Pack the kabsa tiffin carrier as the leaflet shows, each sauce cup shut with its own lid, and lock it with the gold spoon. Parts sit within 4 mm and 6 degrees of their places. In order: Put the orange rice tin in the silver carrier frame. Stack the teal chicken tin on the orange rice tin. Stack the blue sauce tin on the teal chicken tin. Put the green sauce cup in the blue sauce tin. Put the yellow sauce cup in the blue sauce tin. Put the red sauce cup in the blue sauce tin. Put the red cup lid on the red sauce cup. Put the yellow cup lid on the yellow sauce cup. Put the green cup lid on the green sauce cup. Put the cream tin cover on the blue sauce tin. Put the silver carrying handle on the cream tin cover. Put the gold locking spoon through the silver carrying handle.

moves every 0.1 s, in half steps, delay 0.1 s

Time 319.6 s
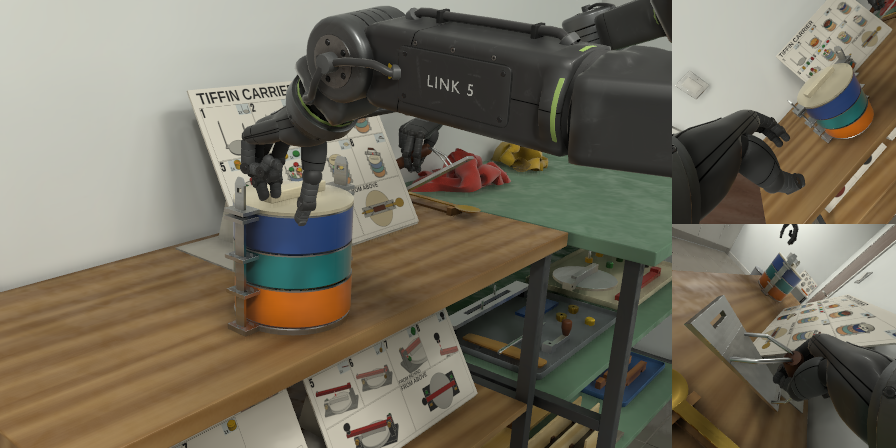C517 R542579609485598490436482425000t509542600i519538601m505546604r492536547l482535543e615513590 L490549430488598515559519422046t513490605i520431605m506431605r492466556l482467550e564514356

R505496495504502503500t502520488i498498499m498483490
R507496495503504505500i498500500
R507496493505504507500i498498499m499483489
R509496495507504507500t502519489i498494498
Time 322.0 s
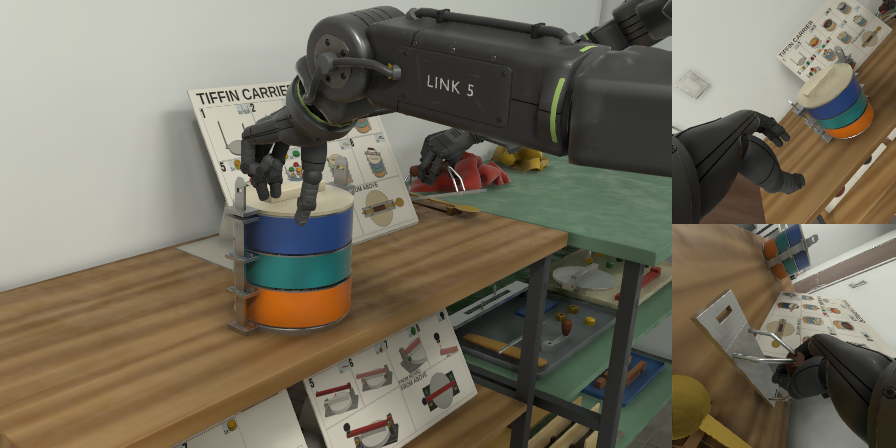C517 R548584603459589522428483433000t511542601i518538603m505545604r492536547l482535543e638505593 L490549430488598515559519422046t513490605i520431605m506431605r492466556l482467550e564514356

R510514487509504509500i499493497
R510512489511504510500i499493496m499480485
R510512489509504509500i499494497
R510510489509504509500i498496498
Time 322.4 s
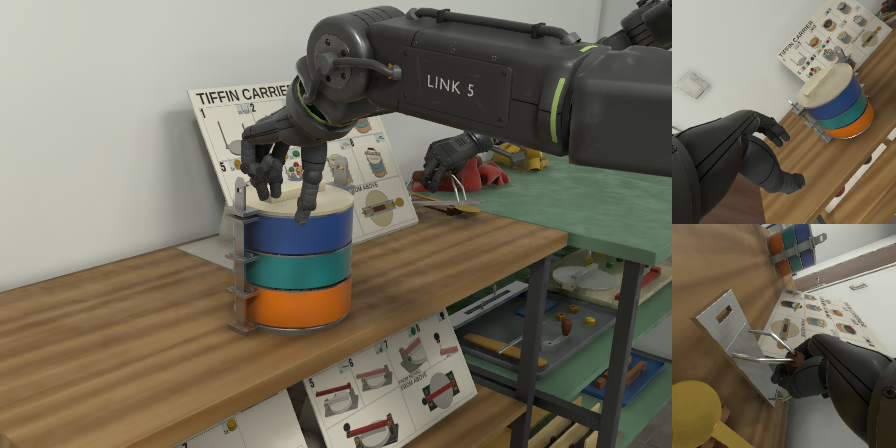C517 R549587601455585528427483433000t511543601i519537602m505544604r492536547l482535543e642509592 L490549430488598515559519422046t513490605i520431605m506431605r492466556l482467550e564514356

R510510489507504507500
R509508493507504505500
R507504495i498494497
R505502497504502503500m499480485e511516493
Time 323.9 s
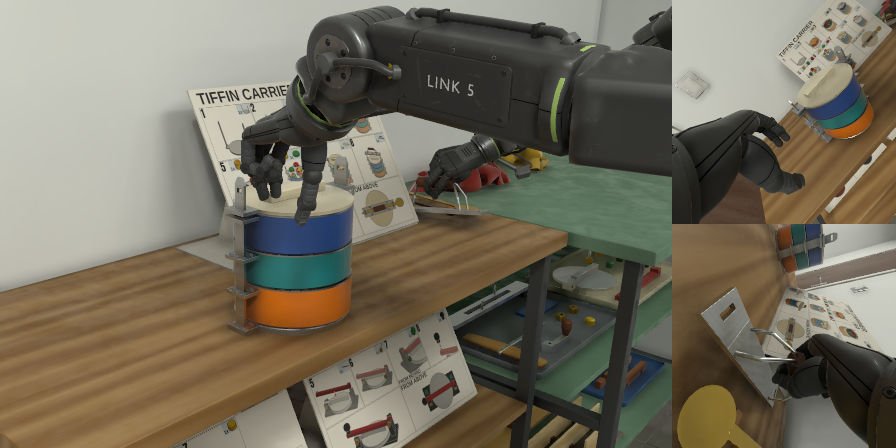C517 R550590600452580535427484434000t511542601i518538603m504544603r492536547l482535543e648515590 L490549430488598515559519422046t513490605i520431605m506431605r492466556l482467550e564514356

R503506496508500503500
R503504496508500503500e509520493
R505504497508500501500
R505504497508500501500
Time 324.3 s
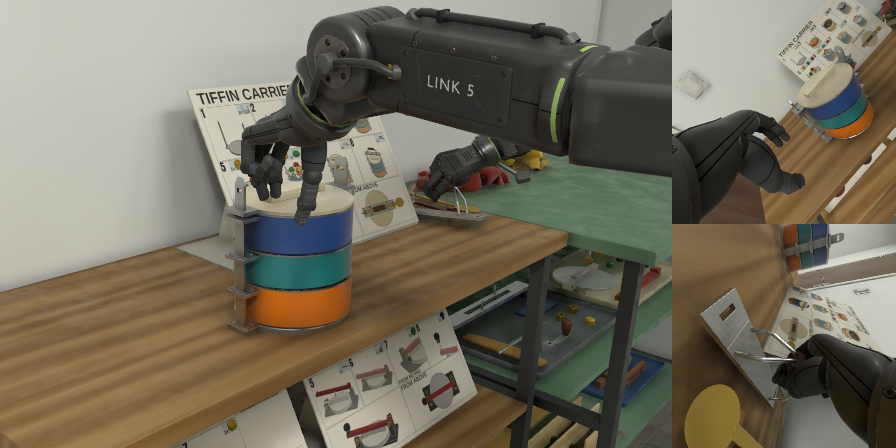C517 R550591600450578538427486433000t511542601i518538603m504544603r492536547l482535543e649517589 L490549430488598515559519422046t513490605i520431605m506431605r492466556l482467550e564514356

R504504499508500503500
R504504499508500503500i499494497
R505504497506500503500
R505504497506500501500t505519489
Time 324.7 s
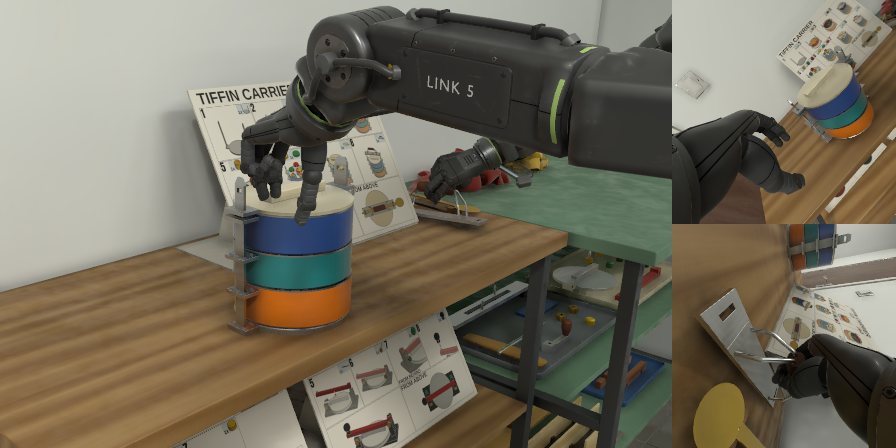C517 R551592600449576541427488433000t511542601i518538603m504544603r492536547l482535543e650520588 L490549430488598515559519422046t513490605i520431605m506431605r492466556l482467550e564514356

R503504494506500501500e505514493
R503504496506500501500
R505504497m499480485
hold
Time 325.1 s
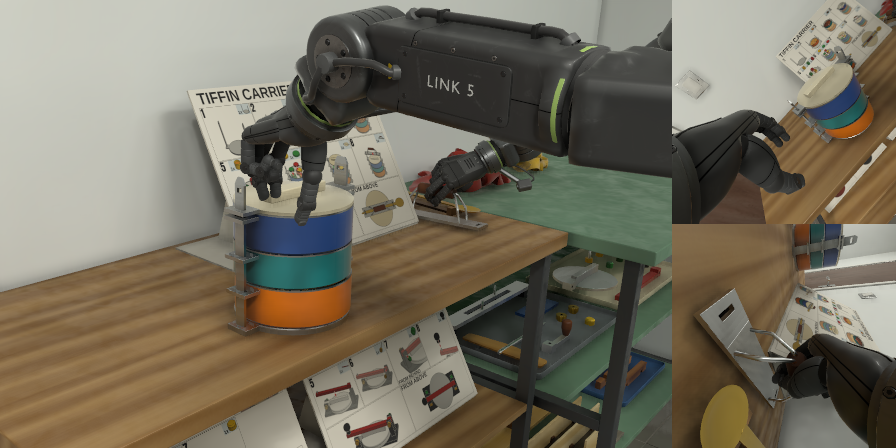C517 R551593599449574544427490432000t511542601i518538603m504543603r492536547l482535543e651522587 L490549430488598515559519422046t513490605i520431605m506431605r492466556l482467550e564514356

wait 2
Rt503515492i499496498m499485489
Rt501505498i500499499m500494497
Rt500499500i500501500m500501500
Rt500499500i500501500
Rt500498500i500502500m500501499
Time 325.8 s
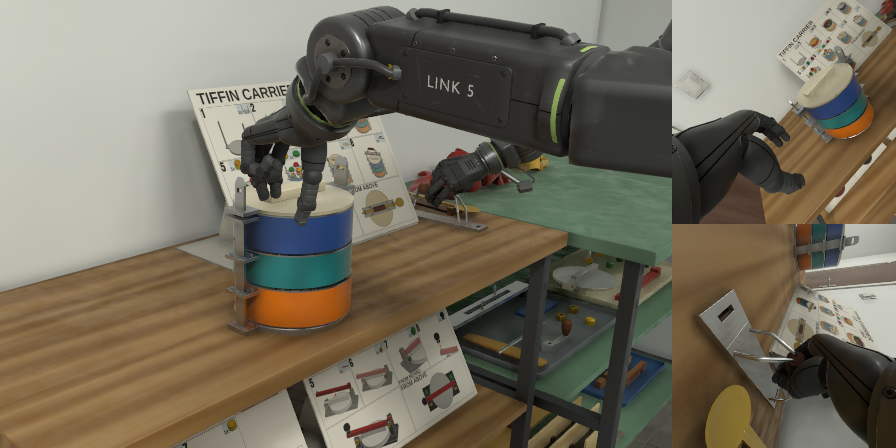C517 R551594599449574544427490432000t511542601i518539603m505545604r492536547l482535543e651523586 L490549430488598515559519422046t513490605i520431605m506431605r492466556l482467550e564514356

Rt501497501i500503501m500500499
Rt501491501i501509501m500504499r500499501l500499501
Rt502479503i501519502m500510500r500500503l500499503
Rt503469503i502527502m500514501r500499503
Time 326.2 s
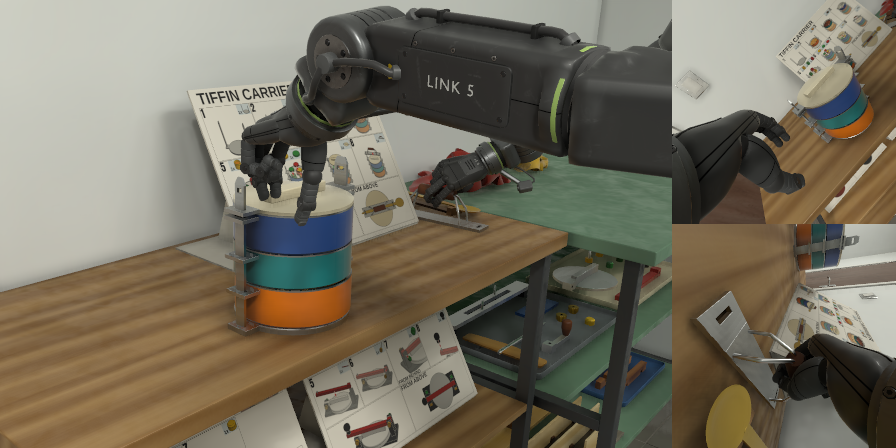C517 R551594599449574544427490432000t510541600i518540602m504549604r492536547l482535543e651523587 L490549430488598515559519422046t513490605i520431605m506431605r492466556l482467550e564514356

Rt503477503i501518502m501511501r500499506l501498503
Rt501491501i501507501l501499504
Rr500500503
Rr500500502
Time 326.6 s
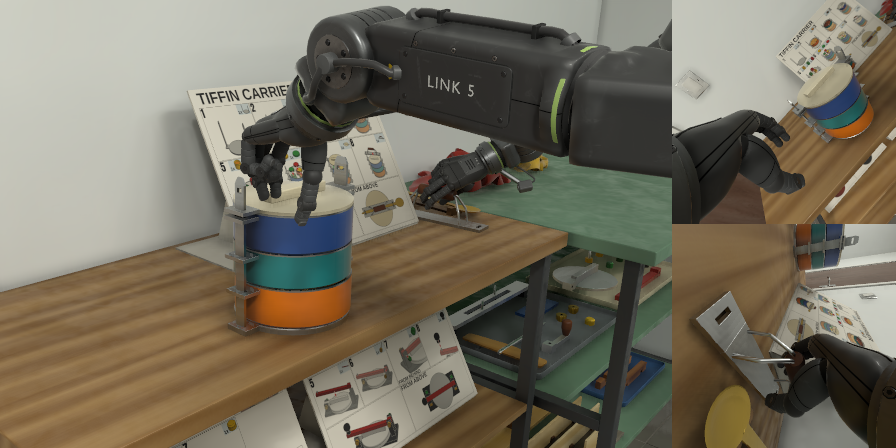C517 R551593599449574544427490432036t513514604i520564605m505562605r492534553l482533547e651523587 L490549430488598515559519422046t513490605i520431605m506431605r492466556l482467550e564514356

Rr500500502l500500501
Rl500500501
Rr500499502
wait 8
R500498500500500498500
R500496498499498496500
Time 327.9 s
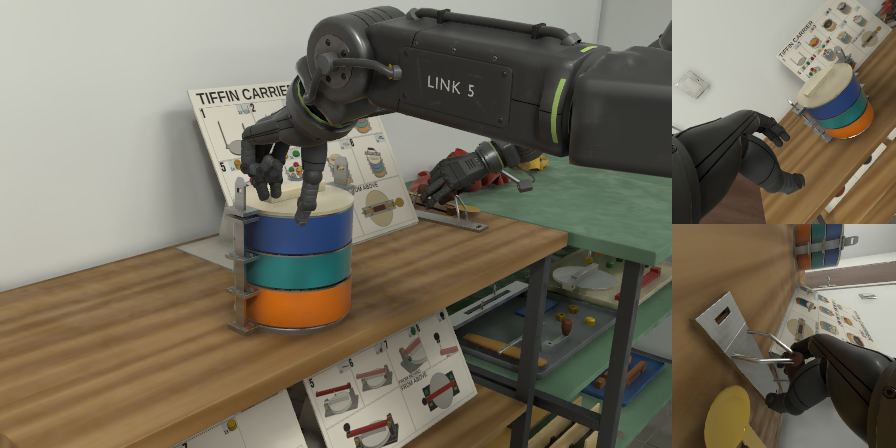C517 R551593599449574544427490432034t513516604i520563605m505562605r492533556l482533550e651523587 L490549430488598515559519422046t513490605i520431605m506431605r492466556l482467550e564514356

R500494498495498493500
R501492496493496489500r500501500
R502490498492496487500
R503490496490494484500r500500499
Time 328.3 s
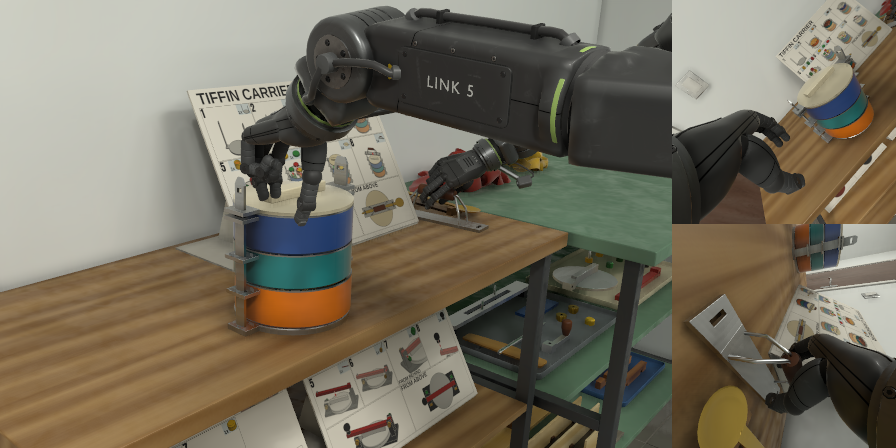C517 R551593599452577541428491431034t513516604i520563605m505562605r492534556l482533550e649519588 L490549430488598515559519422046t513490605i520431605m506431605r492466556l482467550e564514356

R503490496488494484500
R503490496488494484500
R502492498490494484500
R502492498490494484500
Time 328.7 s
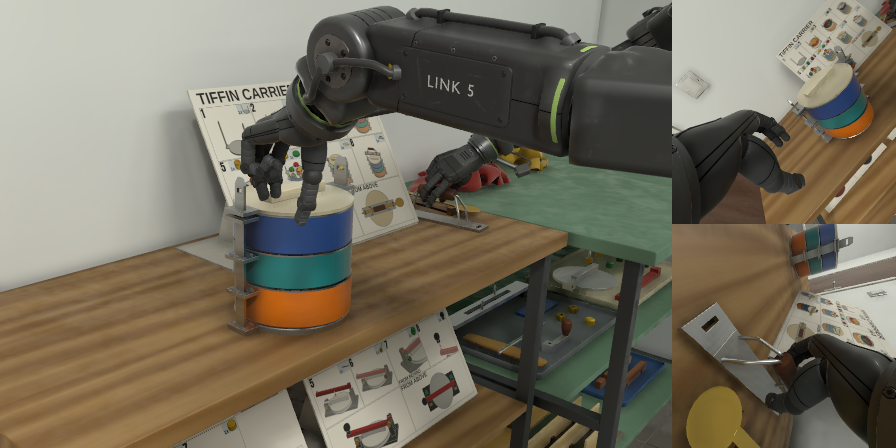C517 R551592598458584535429493429034t513516604i520563605m505562605r492534555l482533550e645513591 L490549430488598515559519422046t513490605i520431605m506431605r492466556l482467550e564514356

R502492500490494484500
R500492500490494484500
R500494500490494484500
R500494500490494484500
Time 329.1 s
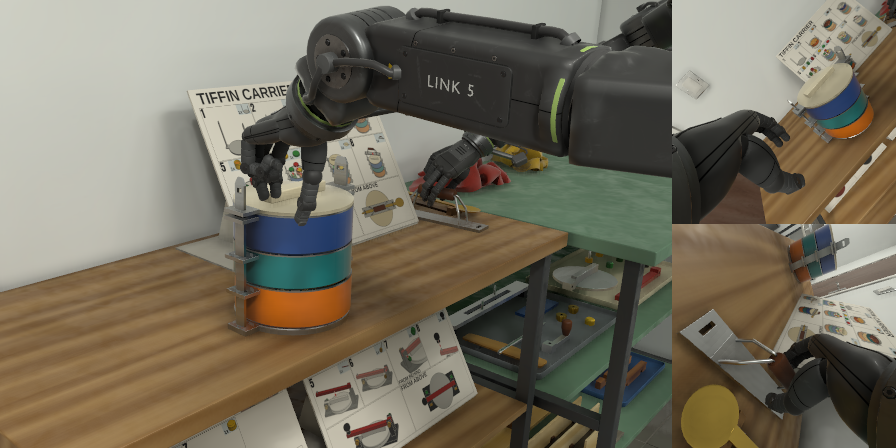C517 R551591598464589528432496427034t513516604i520563605m505562605r492534555l482533550e642511592 L490549430488598515559519422046t513490605i520431605m506431605r492466556l482467550e564514356

R500492498490496484500
R502492498490496484500
R502492498490494484500
R502494498490494484500
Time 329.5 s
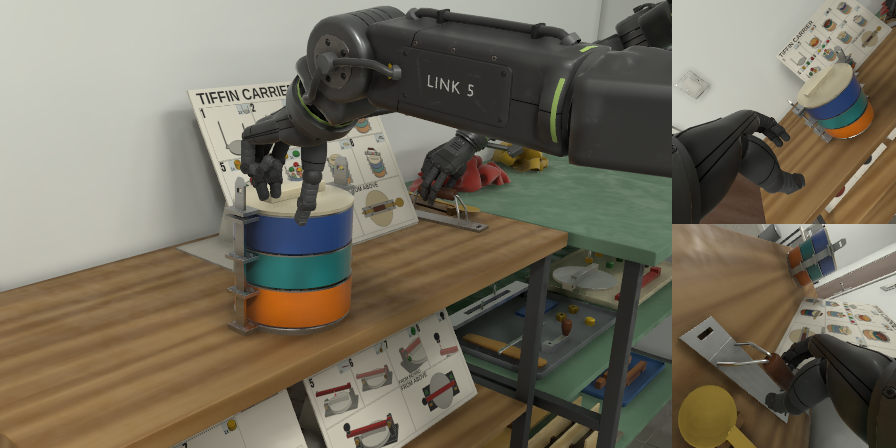C517 R551590598472594522433497426034t513516604i520563605m505562605r492534555l482533550e640512592 L490549430488598515559519422046t513490605i520431605m506431605r492466556l482467550e564514356

R500492498490494484500
R500492498490496484500
R498492500490494484500
R498494500488494484500
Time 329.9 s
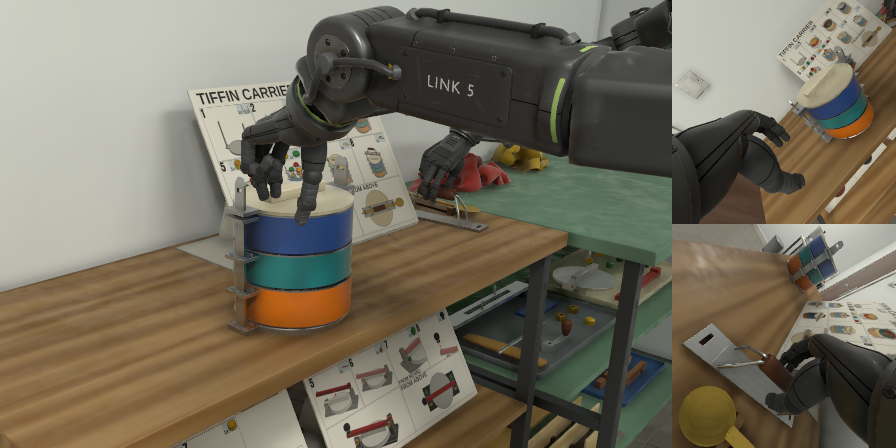C517 R551589597480597515436499424034t513516604i520563605m505562605r492534555l482533550e637514592 L490549430488598515559519422046t513490605i520431605m506431605r492466556l482467550e564514356

R500494500490494484500
R500494500490496484500
R500492500490496484500
R500494500490494484500
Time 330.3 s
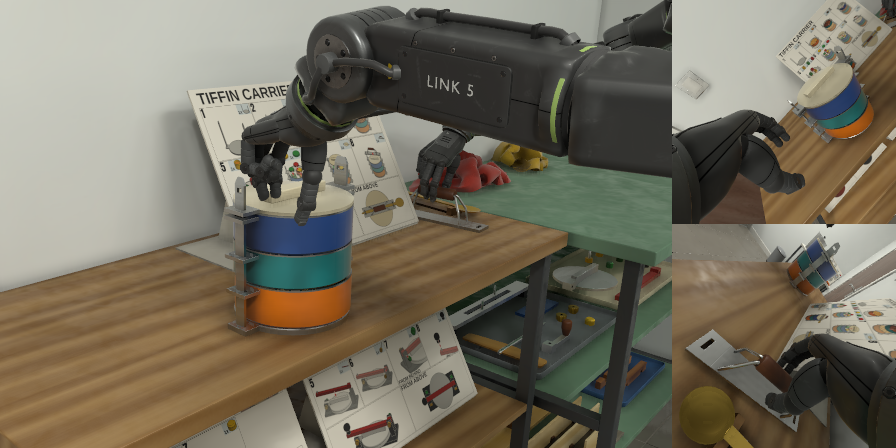C517 R551589597488599509438500422034t513516604i520563605m505562605r492534555l482533550e634518591 L490549430488598515559519422046t513490605i520431605m506431605r492466556l482467550e564514356

R500494500490494484500
R500494498492494487500
R500492498493496489500
R500494498495498493500
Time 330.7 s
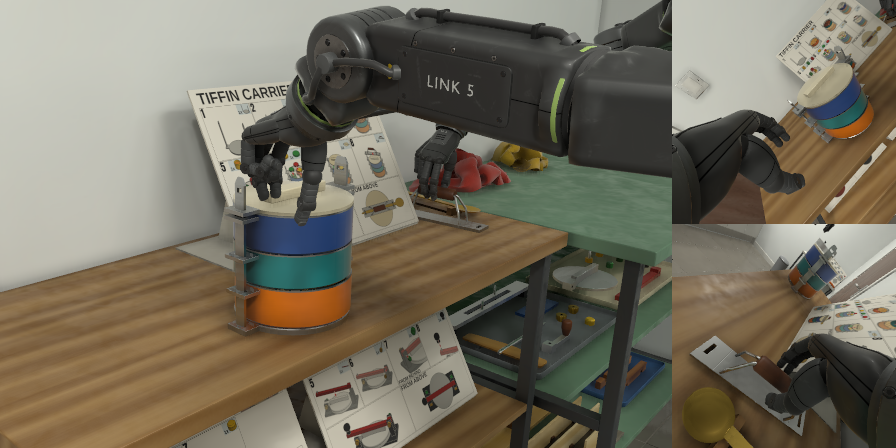C517 R551588597497600502441500419034t513516604i520563605m505562605r492534555l482533550e629521590 L490549430488598515559519422046t513490605i520431605m506431605r492466556l482467550e564514356

R502496500497498495500
hold
hold
hold
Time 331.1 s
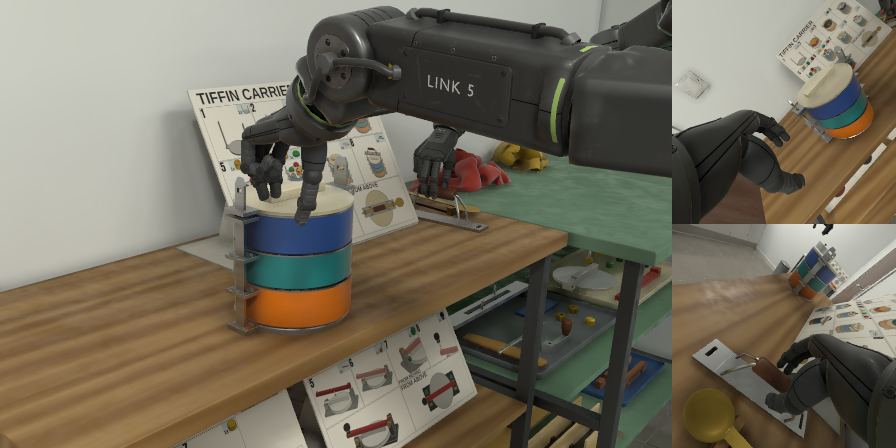C517 R551587597500600500442500419034t513516604i520563605m505562605r492534555l482533550e627521589 L490549430488598515559519422046t513490605i520431605m506431605r492466556l482467550e564514356

Rt500502500i500498500m500498500
Rt500505500i500496500m500496500
Ri500496500m500496500
Rt500504500i500496500m500496500
Rt500503500i500496500m500496500
Rt500503500i500496500m500496500
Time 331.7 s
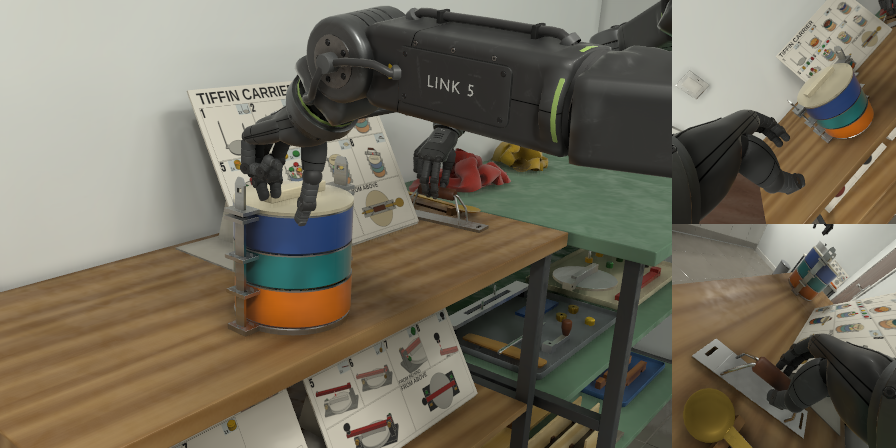C517 R551587597500600500442500419026t513520604i520559605m505559605r492534555l482533550e627522589 L490549430488598515559519422046t513490605i520431605m506431605r492466556l482467550e564514356

Rt500501500i500499500m500499500
Rt500504499i499498499m500498499
Rt501511497i499495499m500495498r500500498l500500498
Rt501518494i499492498m499492497
Ri499492498m499492497r500500497
Ri499492498m499491497l501500498
Ri499491498r500500498
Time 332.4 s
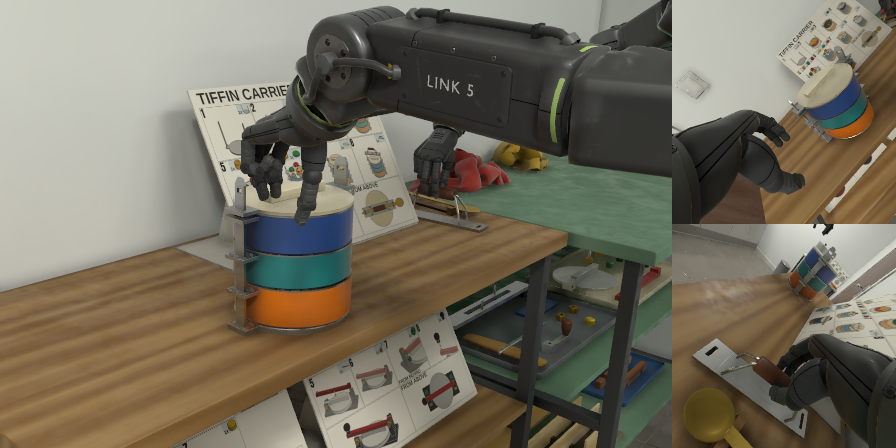C517 R551588597500600500442500419017t513525603i520554605m505555604r492534553l482533548e627522589 L490549430488598515559519422046t513490605i520431605m506431605r492466556l482467550e564514356

Rr500500498l501500498
Rr500500498l500500498
hold
Rt501514496i499493498m500493498r500500498l500500498
Rt501513497i499494498m500494498r500500498
Rt501512497r500501498l500501498
R503496496t501511497i499495498m500495498
R503494496t501510497i500496498
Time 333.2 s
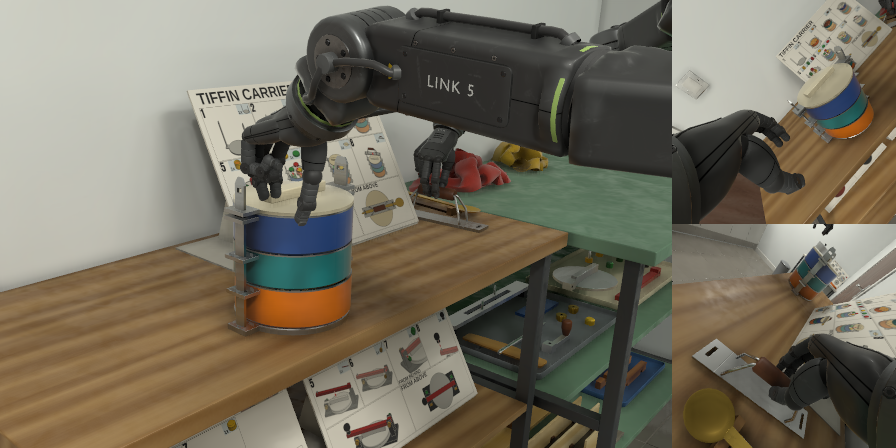C517 R551587597500600500442500419017t513524604i520554605m505554605r492533549l482533544e627522589 L490549430488598515559519422046t513490605i520431605m506431605r492466556l482467550e564514356

R503490496t501508498i500496499m500496499r499501499l500501499
R502486498m500496498
R502484498t500512497i499494499m500494498
R500484498r500501499
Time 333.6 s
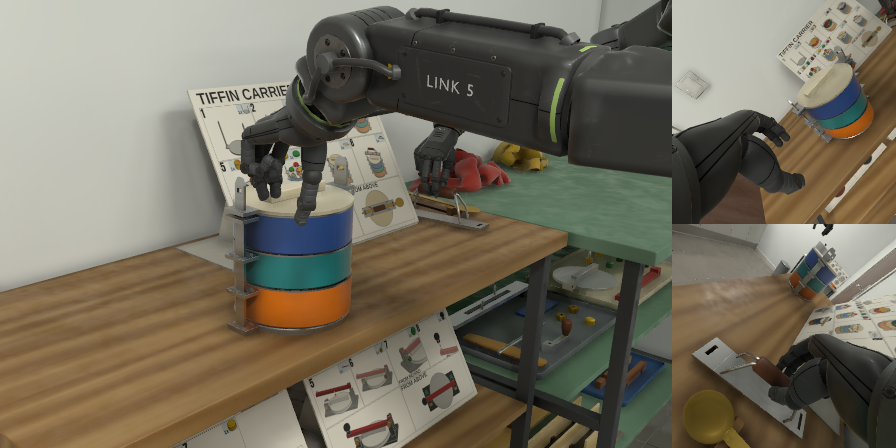C517 R551587597500600500442500419017t513524604i520554605m505554605r492535548l482534543e628521590 L490549430488598515559519422046t513490605i520431605m506431605r492466556l482467550e564514356

R500486498
R502486498t501511497r500501500
R502486498t501509497m500495498
Rt501508498i500496499
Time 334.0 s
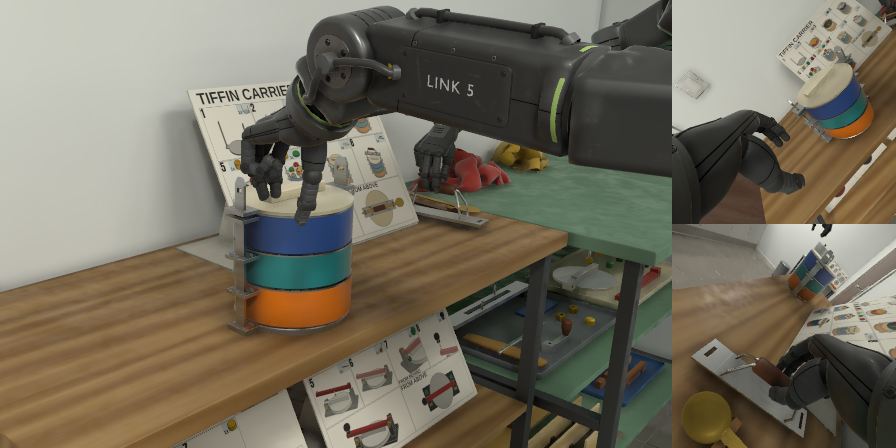C517 R551585597500600500442500419017t513524604i520554605m505554605r492536547l482535542e628520590 L490549430488598515559519422046t513490605i520431605m506431605r492466556l482467550e564514356

Rt500507498
Rm500496499l500500501
R502496498t500508498
hold
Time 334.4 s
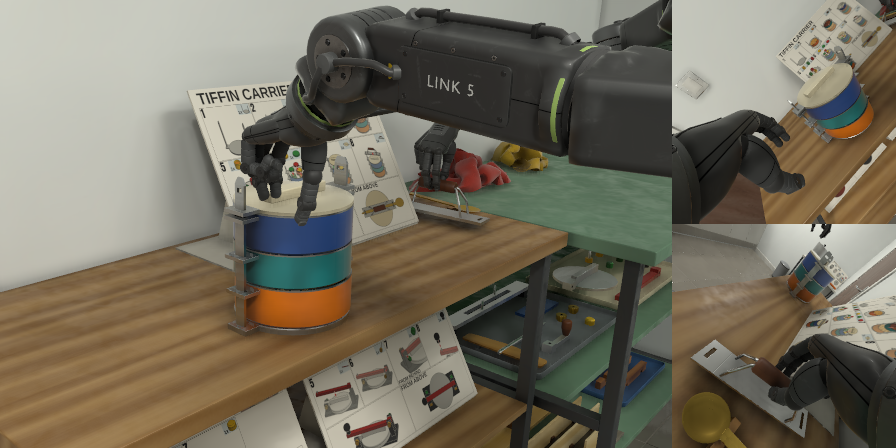C517 R551584597500600500442500419018t513524604i520554605m506554605r491536547l482535543e628520590 L490549430488598515559519422046t513490605i520431605m506431605r492466556l482467550e564514356

hold
hold
hold
Rt501507498i499497499
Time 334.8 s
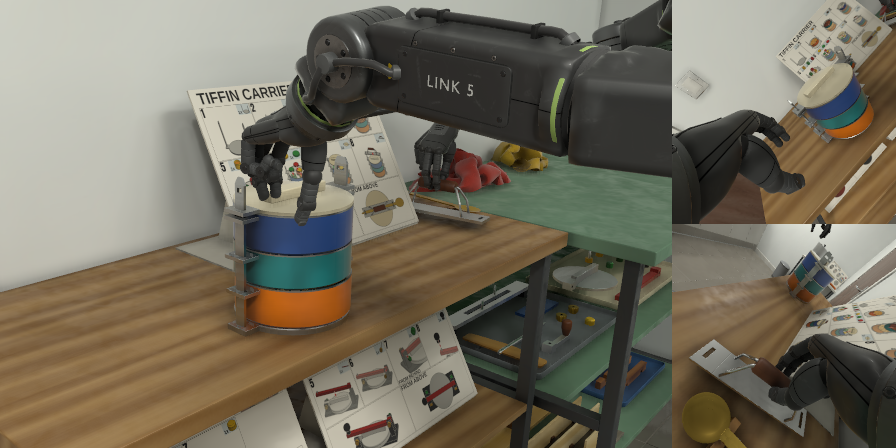C517 R551584597500600500442500419018t513524604i520554605m506554605r491536547l482535543e628519590 L490549430488598515559519422046t513490605i520431605m506431605r492466556l482467550e564514356

hold
Rr500500501
Rt501508498i499496499
Rt501509498m499495498
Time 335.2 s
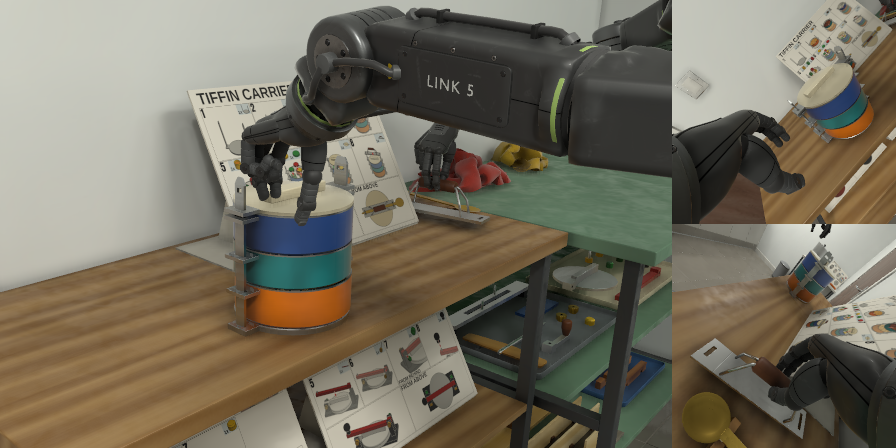C517 R551584597500600500442500419018t513524604i520554605m506554605r491536547l482535543e628519590 L490549430488598515559519422046t513490605i520431605m506431605r492466556l482467550e564514356

Rt501510498i500495499r500500499
R503494496
R505490493m500495498l500500499
R511482491500502500500t500508498
